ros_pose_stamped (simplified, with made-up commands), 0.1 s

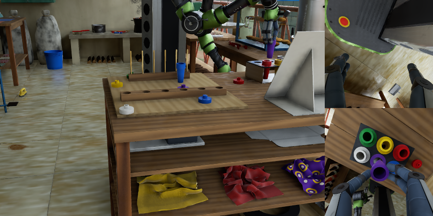R 536 130 973, 10 1 -99, 21 -98 1, 31, tips 0 -24 145, 12 25 147, -12 24 146. L 37 207 525, -38 -14 -91, -86 -31 41, 126, tips 0 75 145, 12 -74 147, -12 -74 146. Base. Camera 1486 -1169 1179, -76 55 -33, 58 81 1
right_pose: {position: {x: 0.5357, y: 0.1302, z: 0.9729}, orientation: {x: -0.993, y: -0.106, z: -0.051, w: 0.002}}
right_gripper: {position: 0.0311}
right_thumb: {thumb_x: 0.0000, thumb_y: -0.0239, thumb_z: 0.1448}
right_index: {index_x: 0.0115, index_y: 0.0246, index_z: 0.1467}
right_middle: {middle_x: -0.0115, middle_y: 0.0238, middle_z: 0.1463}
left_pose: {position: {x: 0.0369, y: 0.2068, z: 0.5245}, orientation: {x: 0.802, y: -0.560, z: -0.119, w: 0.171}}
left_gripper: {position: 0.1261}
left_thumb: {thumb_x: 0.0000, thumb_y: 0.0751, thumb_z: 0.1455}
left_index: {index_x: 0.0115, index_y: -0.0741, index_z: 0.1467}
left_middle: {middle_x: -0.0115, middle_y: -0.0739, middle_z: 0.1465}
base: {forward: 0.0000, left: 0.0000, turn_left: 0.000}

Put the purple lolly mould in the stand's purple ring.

right_pose: {position: {x: 0.5366, y: 0.1374, z: 0.9711}, orientation: {x: -0.992, y: -0.114, z: -0.054, w: 0.007}}
right_gripper: {position: 0.0162}
right_thumb: {thumb_x: 0.0000, thumb_y: -0.0148, thumb_z: 0.1423}
right_index: {index_x: 0.0115, index_y: 0.0159, index_z: 0.1447}
right_middle: {middle_x: -0.0115, middle_y: 0.0166, middle_z: 0.1445}
left_pose: {position: {x: 0.0368, y: 0.2066, z: 0.5246}, orientation: {x: 0.802, y: -0.560, z: -0.118, w: 0.171}}
left_thumb: {thumb_x: 0.0000, thumb_y: 0.0752, thumb_z: 0.1454}
left_middle: {middle_x: -0.0115, middle_y: -0.0741, middle_z: 0.1464}
base: {forward: -0.0001, left: -0.0001, turn_left: 0.000}
